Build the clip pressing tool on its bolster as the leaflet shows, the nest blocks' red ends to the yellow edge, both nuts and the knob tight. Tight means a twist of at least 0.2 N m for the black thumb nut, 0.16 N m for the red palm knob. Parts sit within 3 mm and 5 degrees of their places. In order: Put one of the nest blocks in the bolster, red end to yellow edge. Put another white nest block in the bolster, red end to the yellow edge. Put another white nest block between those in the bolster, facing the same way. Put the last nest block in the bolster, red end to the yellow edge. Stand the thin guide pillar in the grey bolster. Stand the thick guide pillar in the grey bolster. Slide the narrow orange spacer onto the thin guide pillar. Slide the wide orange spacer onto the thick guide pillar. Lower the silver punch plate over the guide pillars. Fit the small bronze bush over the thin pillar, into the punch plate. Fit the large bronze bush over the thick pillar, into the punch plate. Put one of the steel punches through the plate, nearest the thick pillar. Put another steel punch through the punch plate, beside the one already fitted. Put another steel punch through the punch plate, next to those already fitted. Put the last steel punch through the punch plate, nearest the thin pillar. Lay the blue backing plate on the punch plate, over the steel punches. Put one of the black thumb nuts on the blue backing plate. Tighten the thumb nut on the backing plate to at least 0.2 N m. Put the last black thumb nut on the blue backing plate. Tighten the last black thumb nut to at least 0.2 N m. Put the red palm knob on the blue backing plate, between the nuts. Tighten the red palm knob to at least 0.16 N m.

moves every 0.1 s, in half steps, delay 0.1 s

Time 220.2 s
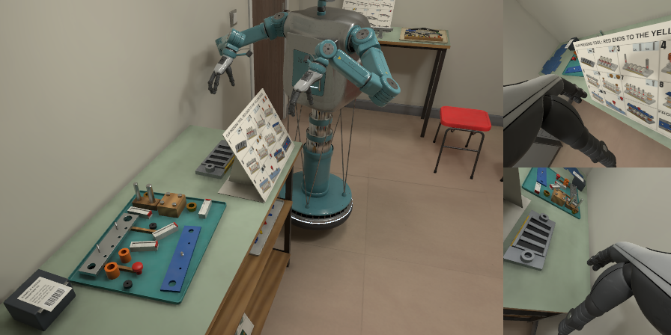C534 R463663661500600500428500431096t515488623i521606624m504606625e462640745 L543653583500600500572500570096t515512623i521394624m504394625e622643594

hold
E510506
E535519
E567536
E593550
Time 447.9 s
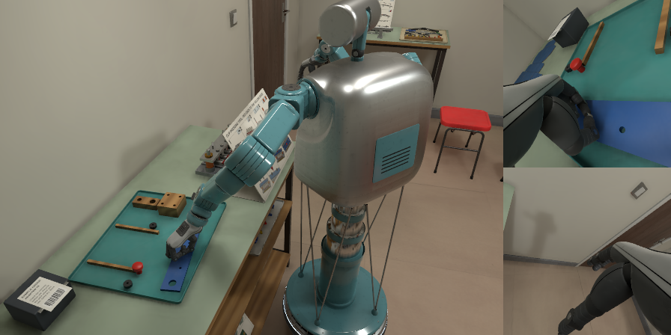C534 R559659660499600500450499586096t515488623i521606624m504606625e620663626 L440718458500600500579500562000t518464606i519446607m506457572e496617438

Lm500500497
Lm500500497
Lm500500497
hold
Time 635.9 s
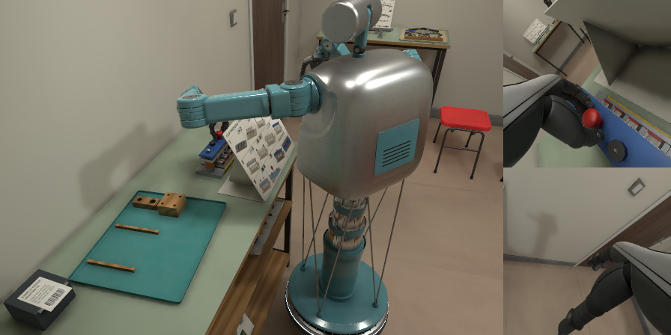C534 R562659669499600500449500586096t515488623i521606624m504606625e623663635 L461686597500600499447499415037t515479624i524428625m506427625e454619512

L501498502503438500500
L503498500502466499500
hold
L500500500
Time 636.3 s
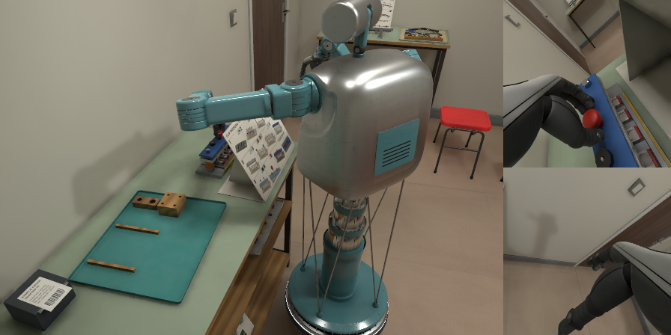C534 R562659669499600500450499586096t515488623i521606624m504606625e623663635 L461686597500600500481500402037t515479624i524428625m506427625e454618505

hold
L500500500500502500500t500495500i500504500m500503500
L500500500500506500500m500504500
L500500500500508500500t500495500i500504500
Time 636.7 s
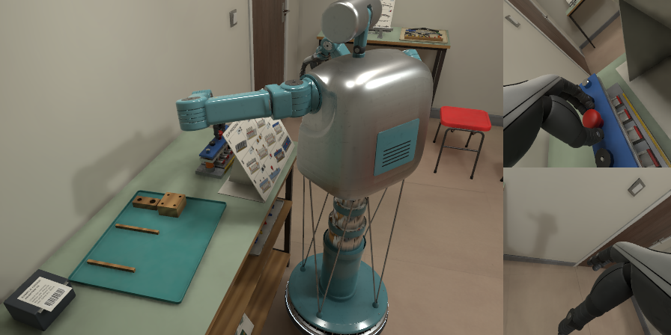C534 R562659669499600500450499586096t515488623i521606624m504606625e623663635 L461685597500600500480500402032t515477624i524430625m506429625e454618505

L500500500500512500500i500503500m500504500
L500500500500524500500t500494499i499502500m500501500
L500502500500548500500t501482495i498508498m500506498
L500502500500570500500t502474491i498512496m500510496
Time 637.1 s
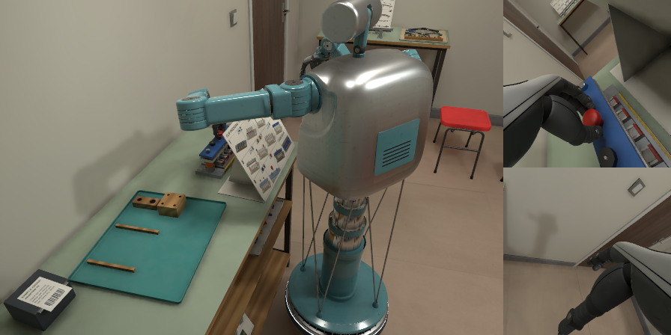C534 R562659669499600500450499586096t515488623i521606624m504606625e623663635 L461685597500600500465500406027t516473624i524432625m506432625e454618506

L500502500500588500500t501479493i499511497m500508497
L501500502500602500500t501480494i499511497m500509497
L501500502500610500500t500482494
L501500502500612500500t500484495i499509498m500508498
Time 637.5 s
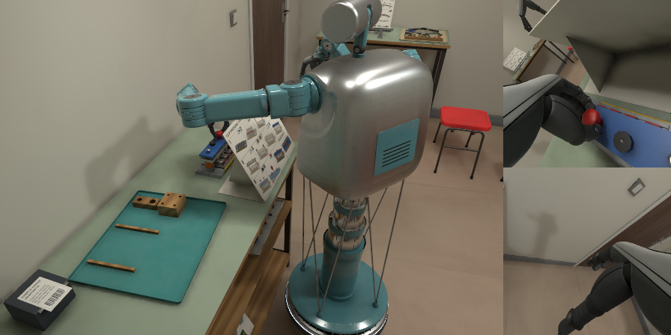C534 R562659669499600500450499586096t515488623i521606624m504606625e623663635 L461686596500600500415500448024t516472624i524433625m506433624e454622518

L501500502498614501500t500486496i499508498m500506498
L503502500498614501500t500487496i499507498e528494611
L503502500498614501500t500488497i499506499m500504499
L501500502500614503500t500488497i499505499
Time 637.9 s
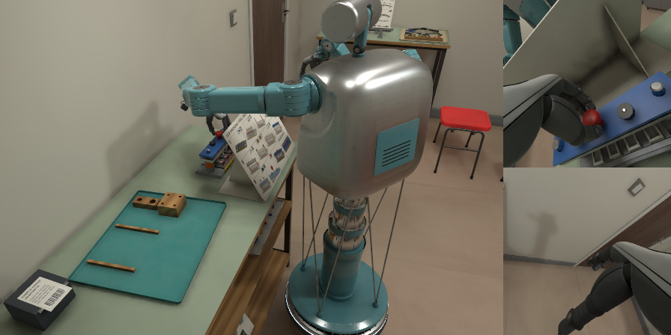C534 R562659669499600500450499586096t515488623i521606624m504606625e623663635 L461686597501600501404500528025t516473624i524434625m507433624e458624540

L500502500500614503500t500487497e529490565
L500502500500614503500t499488497
L500500500498588504500
L500500500497544502500
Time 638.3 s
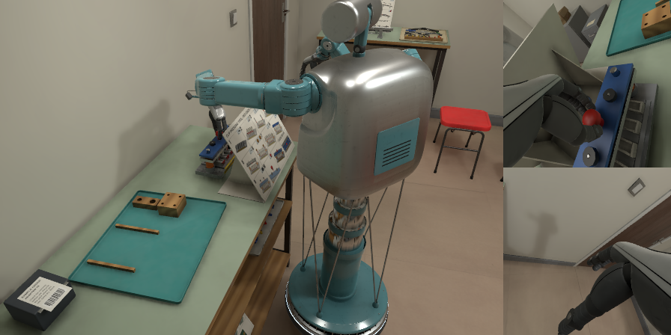C534 R562660669499600500450500586096t515488623i521606624m504606625e623663634 L461686597501600501455500589025t516473624i524433625m507433625e463621554

Lt499490498
Li499505499
L500500500501500502500m500503499
hold
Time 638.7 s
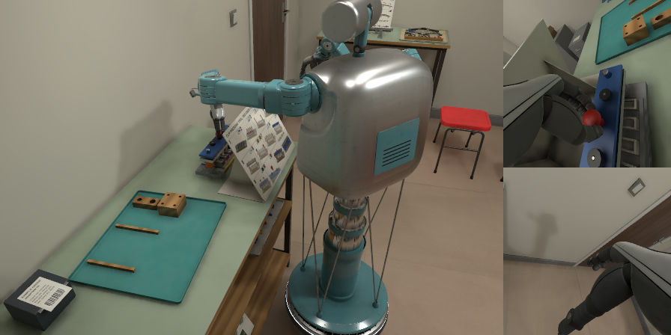C534 R562660669499600500450500586096t515488623i521606624m504606625e623663634 L461685597501600500465500594025t516473624i524433625m507433625e464621555

Lt499491498i499504499
L500502500500498500500t499495499i500502499m500501499
L500500500500494500500t500501500i500501500m500501500
L500500500500472500500i500499500m500499500
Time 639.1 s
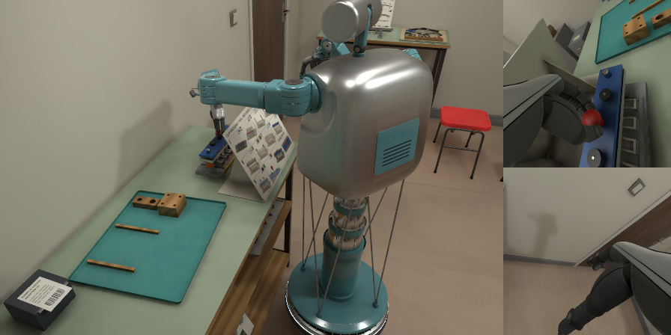C534 R562659669499600500450499586096t515488623i521606624m504606625e623663634 L461686597500600500464500593026t516473624i524433625m507433625e464621555

L500500500500436500500t500501500i500498500m500498500e491504484
L500500500500412500500t500502500i500497500m500498500
L499500498500402500500t501502500i500497500m500497500
L499500498500400500500t501504500i500497500m500497500e474504440
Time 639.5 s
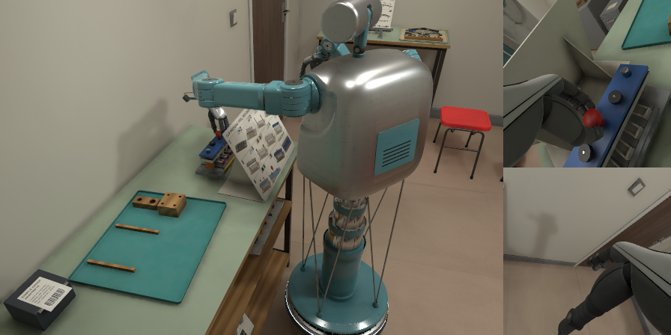C534 R562660669499600500450499586096t515488623i521606624m504606625e623663635 L461686597500600500424500565031t516476624i524430625m507431625e463622552

L499500498500402500500t500503500
L499500498500402500500t499502500
L500502497502402499500m500499500e474496408
L500500500502402499500
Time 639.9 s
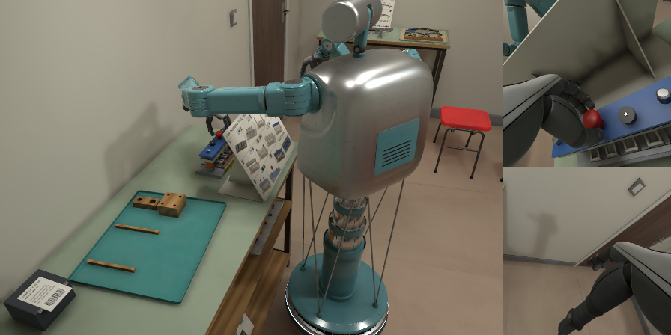C534 R562660669499600500450500586096t515488623i521606624m504606625e623663634 L461686597499600499400499498036t516479624i524428625m507428625e457623538

L500498500502402499500
L500498500502400499500
L500500497502400499500
L500500497503408500500e502480427
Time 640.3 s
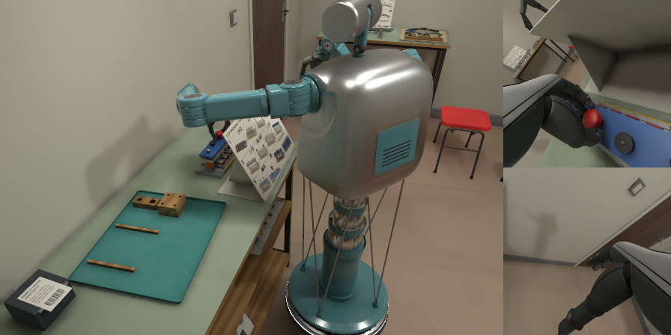C534 R562659669499600500449500586096t515488623i521606624m504606625e623663634 L461686597500600499434499425037t515479625i524428625m507427625e454621513

L500500500501418502500
L501500502500426500500
L503500500502452499500
L502498499502480499500
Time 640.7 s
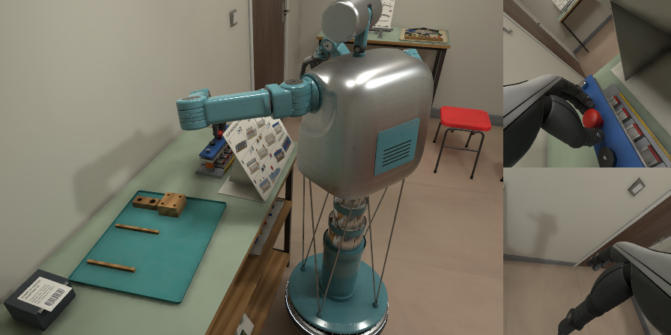C534 R562660669499600500450500586096t515488623i521606624m504606625e623663634 L461686597500600499477499403037t515479625i524428625m507427625e454618506

hold
hold
L501500502500504500500t500498500i500502500m500501500
L501502502500508500500t500494500i500505500m500504500
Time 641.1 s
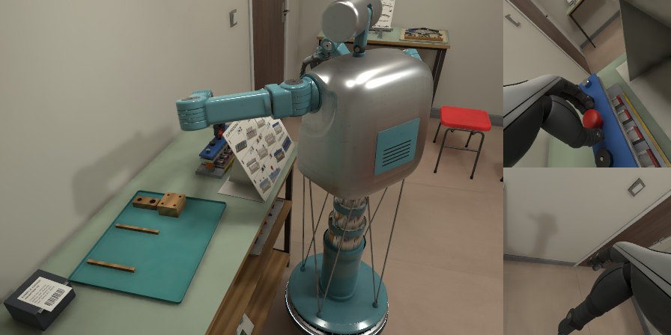C534 R562659669499600500450500586096t515488623i521606624m504606625e623663634 L461685597500600500480500402036t515479625i524428625m507428625e455618505

L500502500500512500500
L499500498500518500500i500504500m500504501
L497500500500542500500t500497499i499501500m499500500
L498502501500566500500t500489497i499505499m499504499
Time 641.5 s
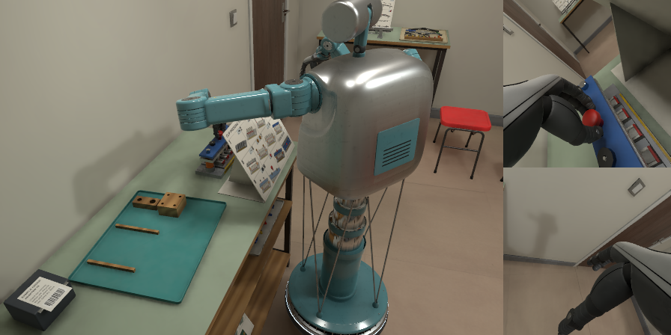C534 R562659669499600500450499586096t515488623i521606624m504606625e623663634 L461686597500600500469499405028t516474625i524432626m507431625e454618506

L500502503500582500500t501484495i499508497m500506497
L501500502500596500500t500484496i499509498
L501500502500608500500t500483495i499509497m500506497
L501500502500614500500t501482494i499510497
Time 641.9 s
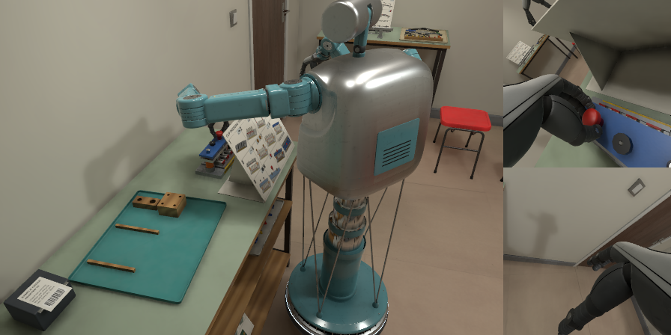C534 R562659669499600500450499586096t515488623i521606624m504606625e623663634 L461686597500600500413500451025t516472624i524433625m506433624e454623521

L503500500500614500500t501483495
L503500500498614501500m500506498e525498610
L502500499498614501500t501482494
L500500500498614501500e533490587
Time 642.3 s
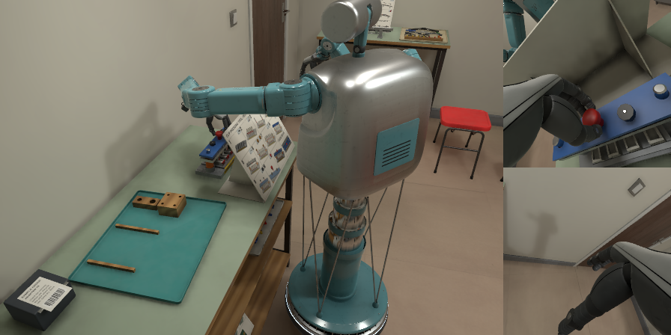C534 R562660669499600500450499586096t515488623i521606624m504606625e623663634 L461686597500600501403500523024t516472624i524433625m506433624e457624538

L502500499500614503500
L502500499498614504500
L502500499498600504500
L499500498498558501500e509488516
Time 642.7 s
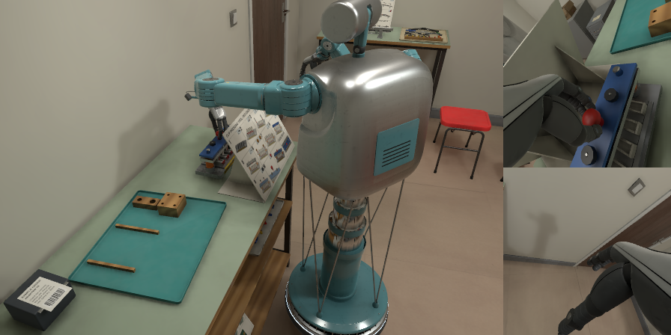C534 R562659669499600500450499586096t515488623i521606624m504606625e623663635 L461686597501600501450500587024t516472623i524433625m506433624e463622553

hold
hold
L499500498500500503500
hold
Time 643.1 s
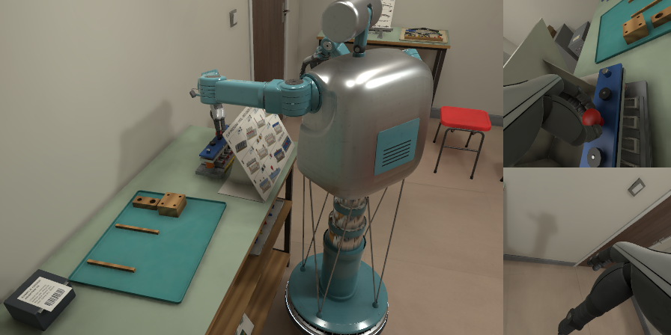C534 R562660669499600500450500586096t515488623i521606624m504606625e623663634 L461686597501600500465500594024t516472623i524433625m506433624e464621555

Lt500488497i499506499m500504499
L499500498500496503500t500497500i500501500m500501500
L499500498498480501500t500501500i500499500m500499500
L499500498500446500500t500501500i500499500m500498500
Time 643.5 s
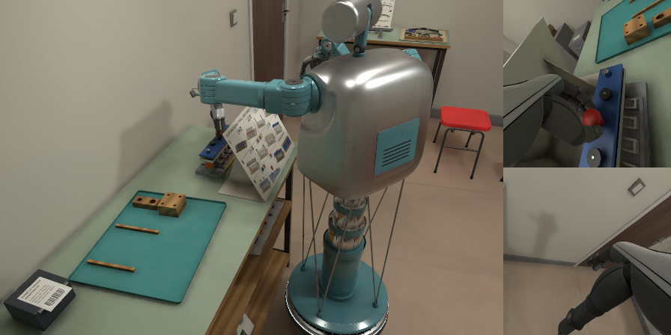C534 R562659669499600500450500586096t515488623i521606624m504606625e623663634 L461686597500600500459500591027t515474624i525432625m506433624e464621555

L499500498501416502500t500501500i500498500m500498500
L499500498500404500500t501501500i500497500m500497500
L499502498500402500500t501502500m500498500e474504447
L497500500500400500500t501501499m500499500
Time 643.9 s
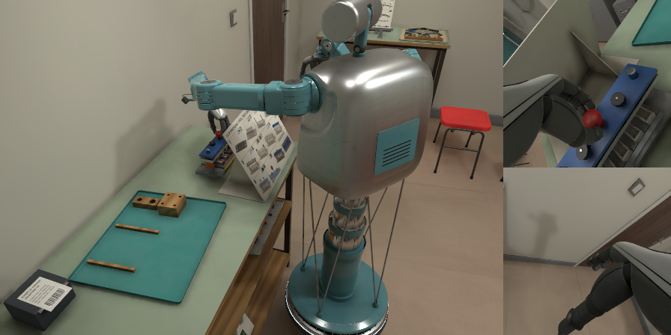C534 R562660669499600500450499586096t515488623i521606624m504606625e623663634 L461686597500600500417500555031t515476624i525430625m506430624e462623550

L497498500500400500500
L499500498500400500500t500501500i500499500m500499500e473496411
L500500500502400499500t500502501
L500498500502402499500i499499500m500498501
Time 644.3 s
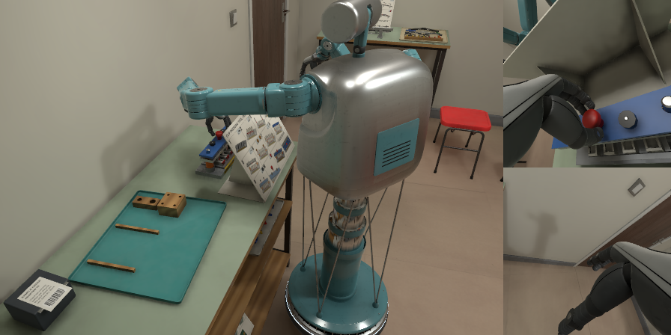C534 R562659669499600500449500586096t515488623i521606624m504606625e623663635 L461686597499600499403499476034t516478624i525428625m506429624e455623529

L500498500502402499500
L499500498501400502500t500501500e496482409
L500498500503404500500
L502498499503414500500
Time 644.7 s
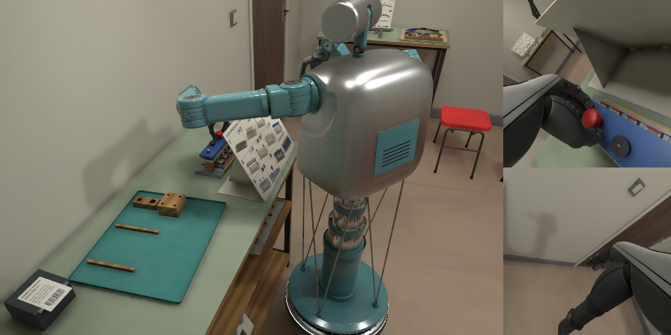C534 R562659669499600500449499586096t515488623i521606624m504606625e623663635 L461686597499600499443499418037t516479624i524428625m506428625e454620511

L502500499502422499500
L501500502502442499500
L502498503502472499500
hold
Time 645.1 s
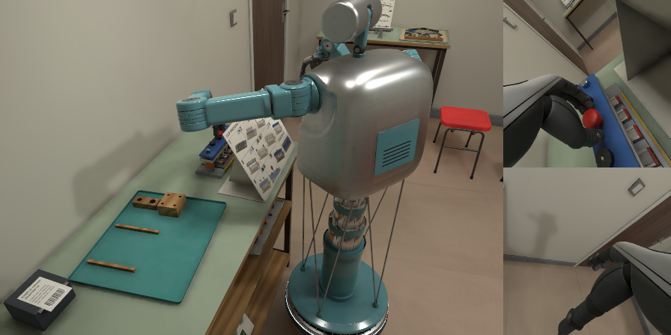C534 R562659669499600500450499586096t515488623i521606624m504606625e623663635 L461686597500600499480499402037t516479624i524428625m506428625e454619505

hold
hold
L499502498500504500500t500495500i500504500m500505500
L500502500500508500500
L500500500500512500500i500504500m500505500
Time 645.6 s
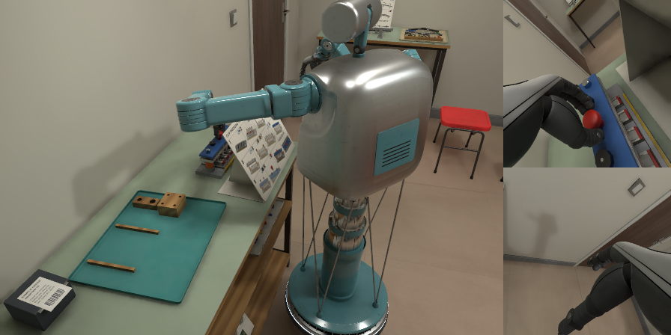C534 R562659669499600500450499586096t515488623i521606624m504606625e623663635 L461686597500600500480500402035t516479624i524429625m506429625e455619505

L501500502500518500500t499500500i500499500m500501500
L500500500500540500500t500491498i500503499m500504498
L500500500500566500500t501481495i499508498m500508497
L500502500500582500500t501481495m500508497
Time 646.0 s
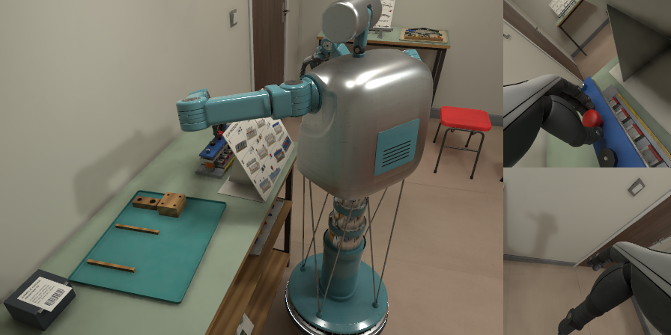C534 R562659669499600500450499586096t515488623i521606624m504606625e623663635 L461686597500600500463499407028t516475624i524432625m506433625e454619507

L501500502500596500500t501481494i499509498m500509497
L501500502500608500500t501480493m500510496
L501500502500614500500t501477493i499511497m499512496
L501500502500614500500t500478493e519508612
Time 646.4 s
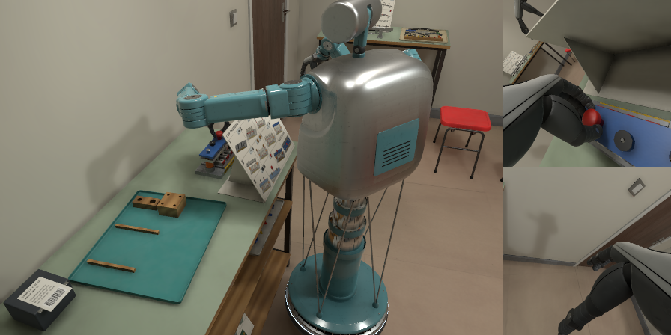C534 R562659669499600500450499586096t515488623i521606624m504606625e623663635 L461686597500600500408500461024t517472624i524433625m506434625e455624527

L501500502498614501500t500479493m500511496e526494612
L501500502500614503500t500482495i498508498m500509497
L501500502500614503500t499485496i499506499m500507498
L500500500498614501500t499487497i499505499m500505498e531490571
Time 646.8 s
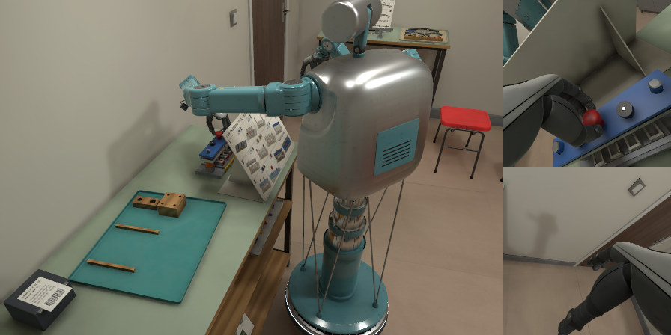C534 R562660669499600500450500586096t515488623i521606624m504606625e623663635 L461686597501600501409500542024t517473624i524434625m506434625e460624547

L500500500498614504500t498489497i499505499
L500500500498600504500t498491498i499504499m500504499
L500500500498558501500t498492498i499503499
Lm500504499
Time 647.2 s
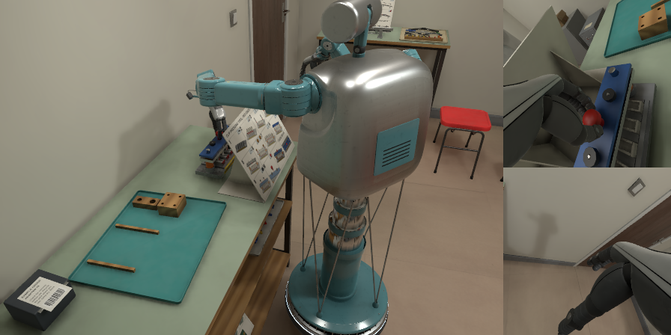C534 R562659669499600500450500586096t515488623i521606624m504606625e623663635 L461686597501600500462500593025t517473624i524433625m506434625e464622555

Lt497492498
L500500500500500503500
Lt498495499i500502500m500502499
L500500500501496502500t500499500i500501500m500501500
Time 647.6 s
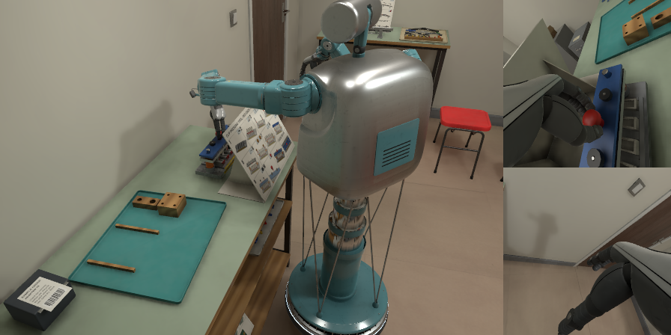C534 R562659669499600500450499586096t515488623i521606624m504606625e623663635 L461686597501600500465500594025t516474624i523433625m506434625e464622555

L500500500500482500500t501501500i500499500m500499500
L500502500500448500500t501501500i500498500m500499500e496502491
L500502500500416500500t500502500i500498500m500498500
L499500498500402500500t500502500i500497500m500497500
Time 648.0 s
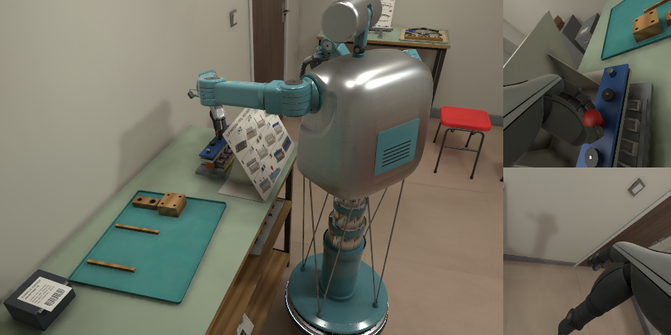C534 R562659669499600500450499586096t515488623i521606624m504606625e623663634 L461686597500600500449500586028t516475624i524432625m506433625e464622554

L499500498500402500500t500503500i500497500m500496500
L498500501500402500500i500498500e472500434
L500500500500402500500i500499500m500497500
L499500498502402499500t499501500i500499500
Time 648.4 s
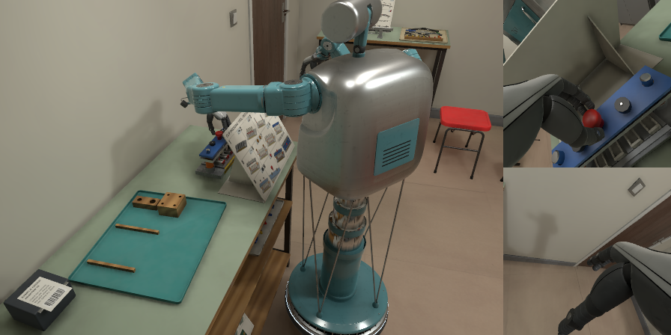C534 R562660669499600500450500586096t515488623i521606624m504606625e623663635 L461686597499600500402499521035t516478624i524429625m506428625e457624539

L499500498502402499500
L499498498502402499500e484488403
L499498498501402502500
L500500500501402502500
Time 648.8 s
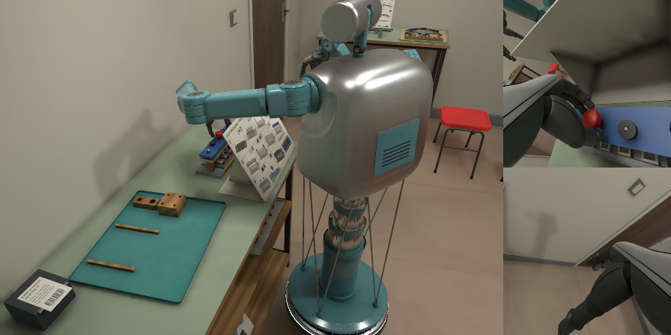C534 R562659669499600500449499586096t515488623i521606624m504606625e623663635 L461686597500600499409499459037t516479624i524428625m506427625e454623524

L502500499502404499500
L502500499502414499500
L502500499503422500500
L503500500503444500500
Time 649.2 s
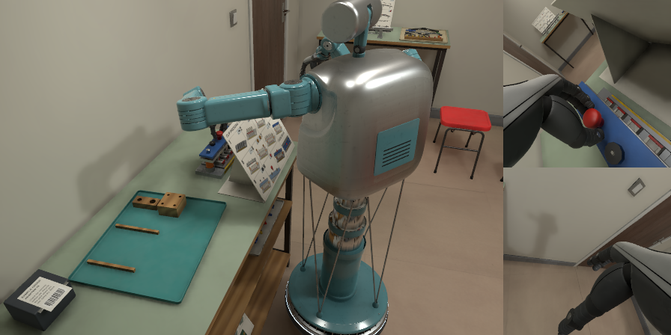C534 R562659669499600500450500586096t515488623i521606624m504606625e623663634 L461686597500600499456499410037t515479624i524428625m506427625e454620508

L501498502502474499500
hold
L500500500
Lt500499500m500501500
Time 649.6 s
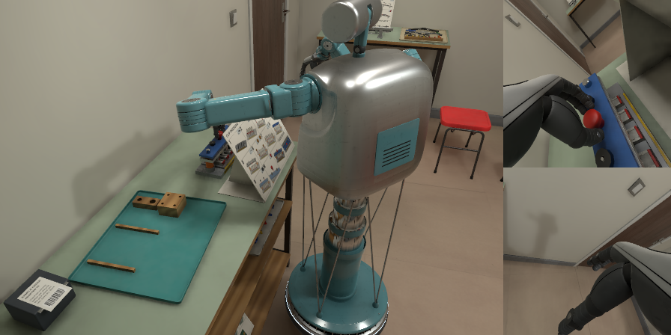C534 R562659669499600500450500586096t515488623i521606624m504606625e623663634 L461686597500600500481500402037t515479624i524428625m506427625e455619505

L502500499500502500500t500495500i500505500m500505500
L500500500500506500500
L500500500500510500500t500495500i500505500m500505500
L501500502500514500500t500495499i500502500m500502499
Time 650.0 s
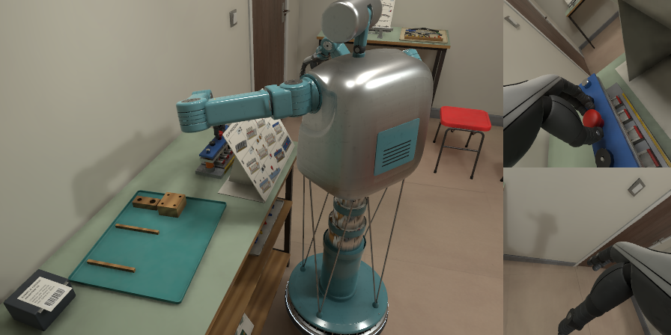C534 R562659669499600500450499586096t515488623i521606624m504606625e623663634 L461686597500600500479500402029t516475624i524431625m506431625e455619505

L500500500500532500500t501484496i499506498m500507497e497496517
L498500501500556500500t502475491i498511496m500511495
L500500503500574500500t501478493i499510497m500509497e497518544
L501500502500592500500m500510497
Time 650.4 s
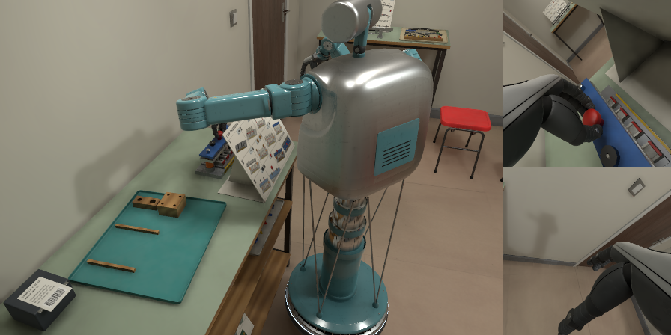C534 R562659669499600500450499586096t515488623i521606624m504606625e623663634 L461686597500600500456499410024t517472624i523433625m506433624e454619508

L501500502500606500500t500481494m500509497
L501500502500612500500t499483495i499509498m500508497
L501500502500612500500t499485496i499508499m500507498
L503502500498612501500t499487496i499507498m500506498e522500612
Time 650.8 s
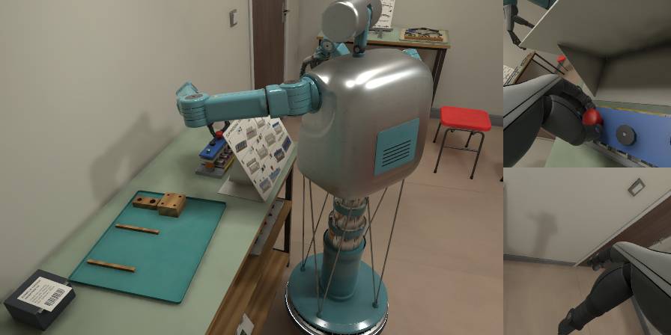C534 R562659669499600500450499586096t515488623i521606624m504606625e623663634 L461686597500600501404500473024t517472624i524433625m506433625e455625530

L502500499498614501500t499489497i499506498m500505498
L500500500498614501500t499490498i499504499m500504499e532490596
L502500499497614502500t499491498
L502500499498614504500t499490497
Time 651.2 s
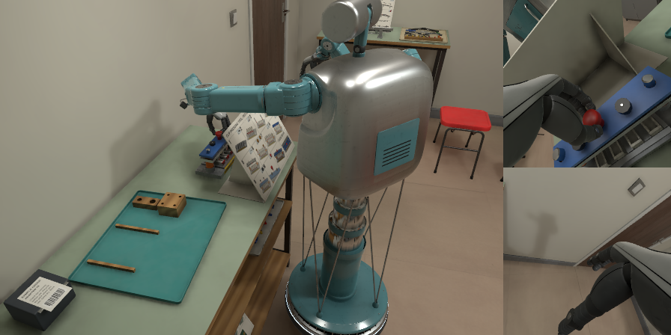C534 R562660669499600500450500586096t515488623i521606624m504606625e623663634 L461686597501600501410500544024t516473624i524434625m506434625e460624546

L502500499498610501500t499490498i499504499e520488542
L500500500498576501500t499491498i499503499m500503499
L500500500498532501500
L500500500500508503500
